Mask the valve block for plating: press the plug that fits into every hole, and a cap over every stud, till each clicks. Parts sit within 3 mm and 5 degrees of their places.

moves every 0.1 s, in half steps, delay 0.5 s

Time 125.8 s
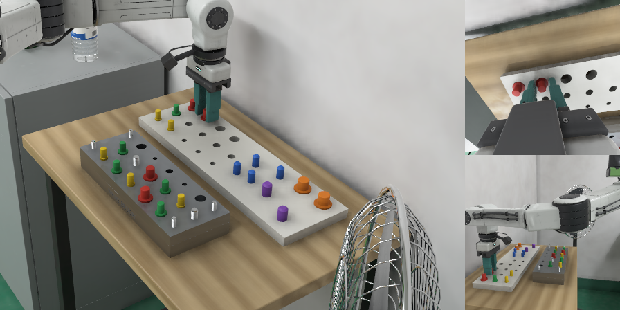C532 R494682578500600500560500420029e416617550

hold
hold
hold
hold
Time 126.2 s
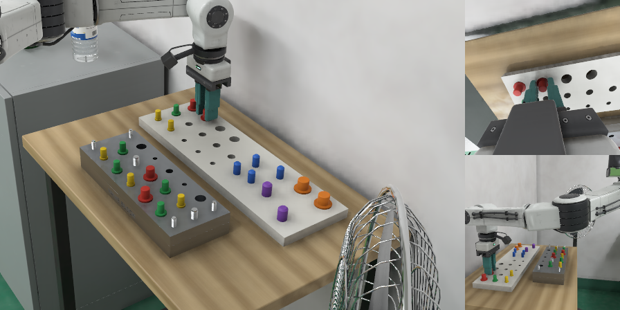C532 R494681579500600500560500420016e416617550

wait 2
R500492500
R500482500
R500468500
R499458496
R500450479
R501448456e486472505
R503464428e484482503
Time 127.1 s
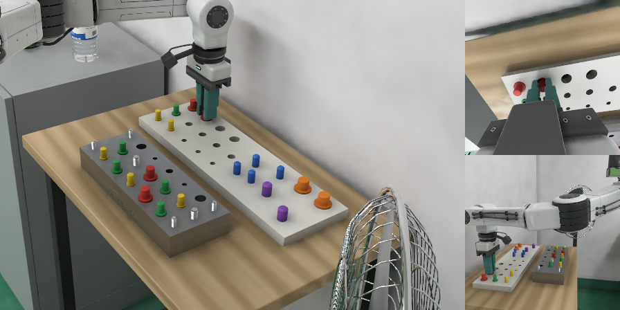C532 R494680579500600500560500420015e416617550

R503484404e484498500
R504494393e492506499
R504496393e497508500
R501498392e501510499
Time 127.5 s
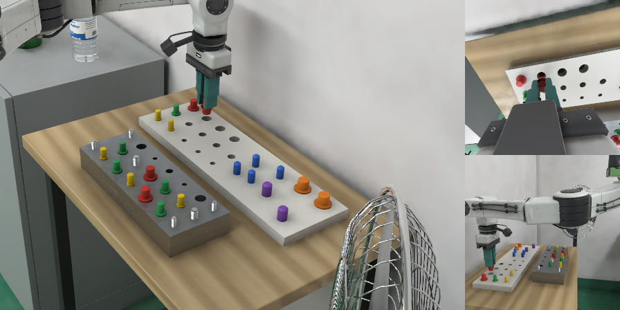C532 R494671576501600500561500420015e414612551

R499498391e509510498
R499500391e514510498
R501506392e521514497
R501504395e530512498
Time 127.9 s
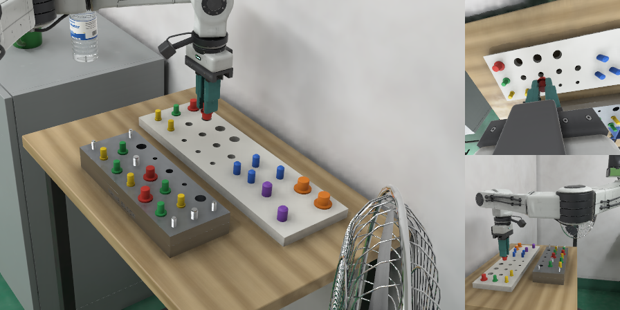C532 R494667556501600501560500420015e412612551

R500500398
R499500405
R498500411
R500502422
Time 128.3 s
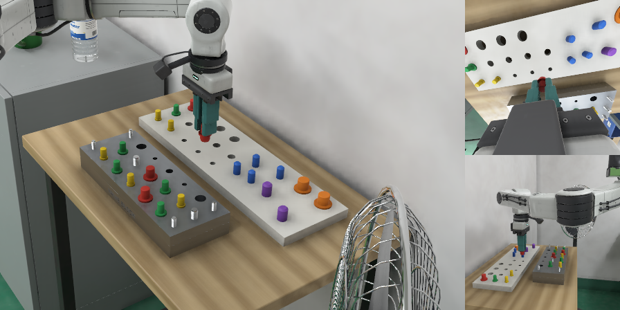C532 R494668533500600501560500420015e415614551

R501504435
R500504452
R499504463
R499504477e513498497
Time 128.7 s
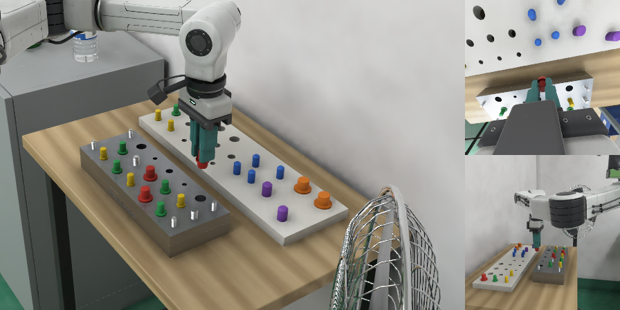C532 R494668512500600500561500420015e422617550

R501508489
hold
hold
hold
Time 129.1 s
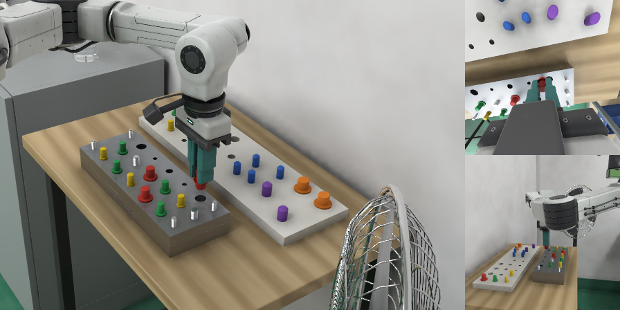C532 R494669500500600500561500420015e429619548

hold
hold
R500500500
R501502499
